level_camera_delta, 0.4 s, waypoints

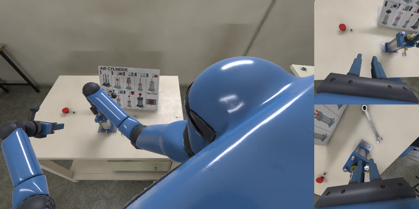R -302 706 461, -1 100 1, 70 1 -71, 18. L -521 669 380, 9 82 56, 99 0 -16, 30. Base. Head -48 52. Camera 876, 0 79 62, 100 0 0

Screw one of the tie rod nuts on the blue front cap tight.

R500499499500500500482 L500500499 B500500500 E500500
